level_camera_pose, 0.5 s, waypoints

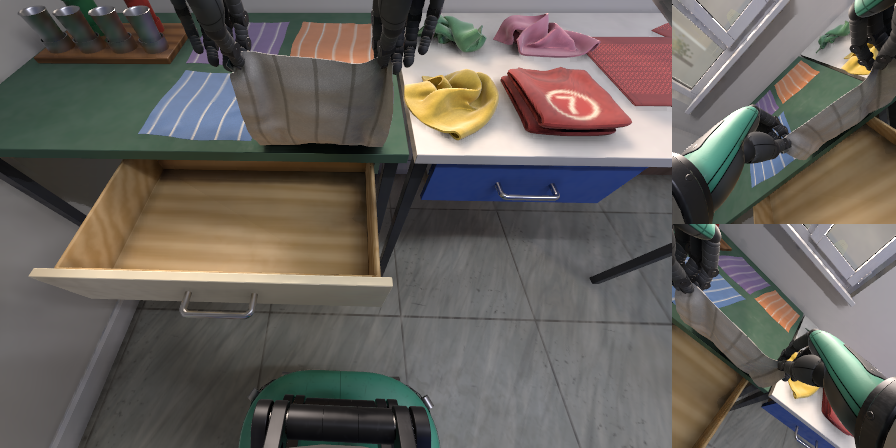R 61 168 334, 1 99 15, -11 -15 98, 0, tips 18 56 122, 21 65 126, 4 42 123, -12 50 121, -28 52 110. L -128 168 340, 1 99 16, -16 16 -97, 0, tips 18 -53 123, 22 -62 125, 5 -49 126, -13 -48 121, -27 -51 109. Base. Camera 1151, -1 85 52, 100 1 0
R515542333501599515489485598000t500500500i500500500m500500500r500500500l500500500 L468542335501599516484516403000t500500500i500500500m500500500r500500500l500500500 B500500500

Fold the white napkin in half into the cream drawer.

R515541333501599514489486598000t500514493i500486496m501500499 L468541334501599514484513402000t500484492i499512496m500508495
